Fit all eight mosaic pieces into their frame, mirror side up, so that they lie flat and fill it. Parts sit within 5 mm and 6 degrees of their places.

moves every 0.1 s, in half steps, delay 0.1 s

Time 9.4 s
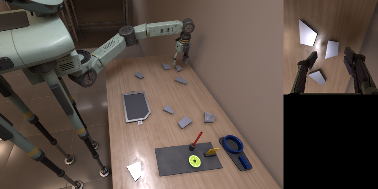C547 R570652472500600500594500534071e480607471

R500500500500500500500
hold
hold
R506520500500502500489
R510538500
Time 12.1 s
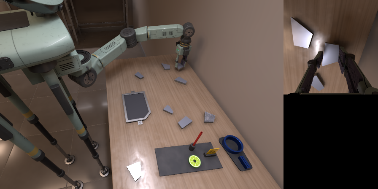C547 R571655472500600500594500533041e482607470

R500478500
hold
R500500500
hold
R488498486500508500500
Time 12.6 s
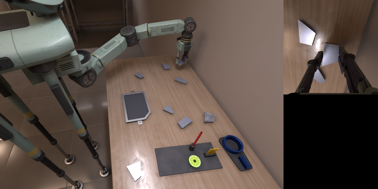C547 R571650472500600500594500533041e482606469

R465496462500524500500
R447494447500534500500
R439492439500538500500
R439494439500538502500
R439496437500538502500
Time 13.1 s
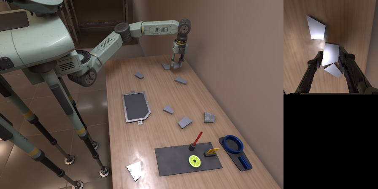C547 R557649457501600501600499502041e471604477

R441494437498538502500
R439494437498540502500e468504520
R439494437498540502500e476506516
R439496437498540502500
R439494435500538502500
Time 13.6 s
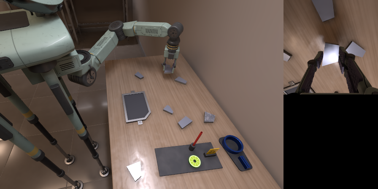C547 R543647442501600500595499470041e463603482

R439494437500538502500
R439494437498538502500
R439496437498540502500
R439494435498540502500
R441494437500538502500e504506500
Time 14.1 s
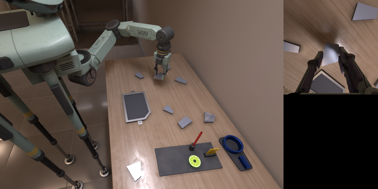C547 R525646423500600500577500436041e460603483

R441494437500538502500
R439494435498540500500
R439494437498538502500
R441494439500538502500
R443494439500536502500
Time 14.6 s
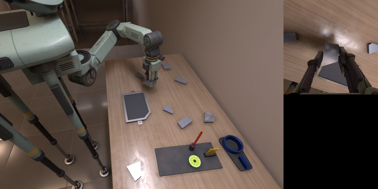C547 R509644407501600501550500413041e462603482

R449496445498534502500
R463496461498524502500e522504490
R482498480500512500500
hold
hold
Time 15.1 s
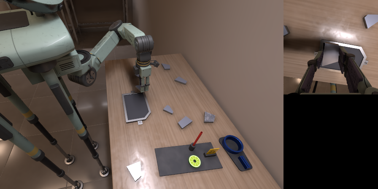C547 R503644400501600501537500407041e466602480

R500500500498500502500
R492514502
R480538504
R472552506
R472548506500502500500
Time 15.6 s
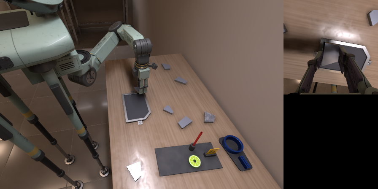C547 R499651400500600500537500407041e464606482

R482532504
R490516502
hold
hold
hold
R502506500
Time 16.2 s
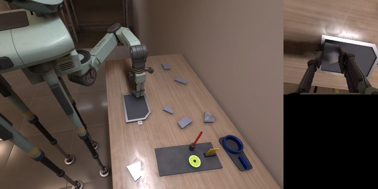C547 R497655401500600500536500407041e462608483

R502514500
R500518500
R500520500
R500516500
R500514500
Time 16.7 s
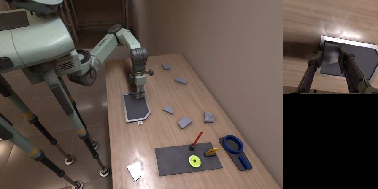C547 R497659401500600500536500407041e462610484

R502508504
R504504506
R502502504
hold
R500502500
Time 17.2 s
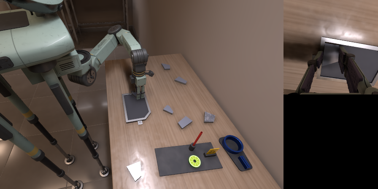C547 R497661402500600500536500407041e462611484

Re502506500
hold
hold
R500500500500500500508
hold
hold
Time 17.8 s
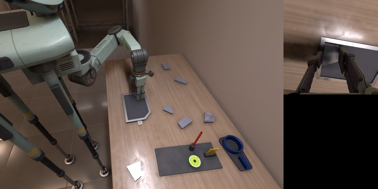C547 R497661402500600500536500407046e462611484

hold
R500496500500502500500
R500476500500510498500
R500452500500518496500
R500448500500526496500
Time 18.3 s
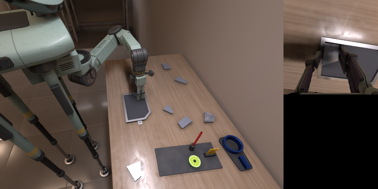C547 R498658402501600500532499405049e462610484

R500454500502534496528e488462496
R500462500502536496500e488466496
R500464500502532496500e496484498
R502478500500520498500
R502494500500508500500
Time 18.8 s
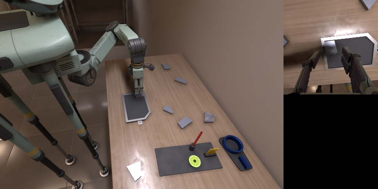C547 R498646402505600500504500400067e460604483

hold
hold
hold
B503494500
B508485500
B512476500
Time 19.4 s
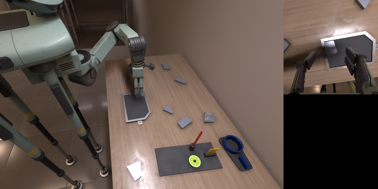C547 R499646401505600500502499400077e463605482

B514472500
B513475500
B510482500
hold
hold
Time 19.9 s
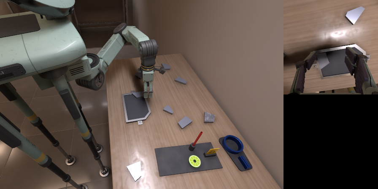C547 R511646394504600500502500400077e474605475

hold
hold
hold
hold
R504500498500502498500
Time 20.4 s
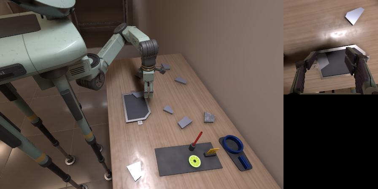C547 R510646394505600500502500400077e473605476

R528500488500514492500
R552502477502526486500
R564504473502530482500
R564504473502530480500
R564502473502530478500
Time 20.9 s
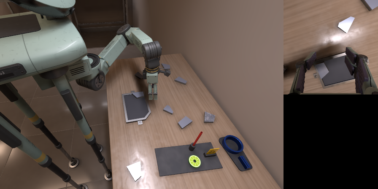C547 R523647389516599499482502402077e481606472

R562502473502530478500
R564502471504532476500
R562500473504530476500
R564500473506530476500
R564502473506528476500e524514486
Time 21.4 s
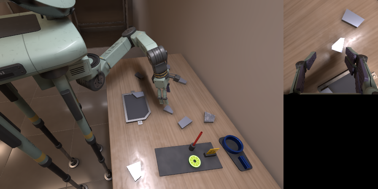C547 R539647382535594495457512411077e488608468

R564502473506528476500e524518486
R562502473506528476500
R562502475508528476500
R562502473510528474500
R562502473510526472500
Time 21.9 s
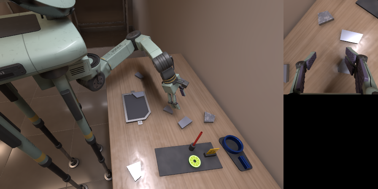C547 R554648376550586491441526424077e493611464

R562500473510526474500
R564500473512526478500
R566502471514526480500
R566502471516526484500
R558502475516524490500
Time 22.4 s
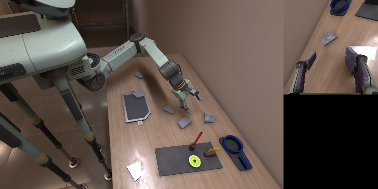C547 R573648368564576486431548446077e499612459

R536500485510514494500
R514500494
hold
R500500500500500500500
R500502500502502502493
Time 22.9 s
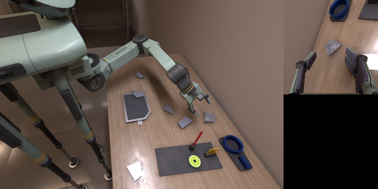C547 R578649366565575486429552452077e501612457

R508504500510510508500
R516508498518518516500
R520510494520520522500
R520510494520522522500
R520510496518524520500
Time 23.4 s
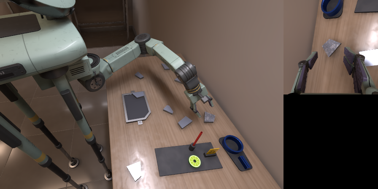C547 R582651365550586489415546474070e506608450

R520510496518524520500
R520510496518524522500
R520510494516524522500
R520510494514524522500
R520510496514526522500
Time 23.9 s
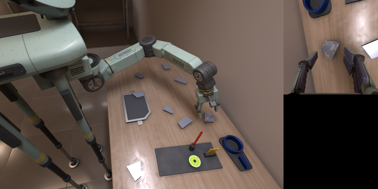C547 R587654364529595493404529500070e513608439

R520512496514526522500
R520512496512526522500
R518514496510526524500
R514518496508526524500
R510522496506524520500
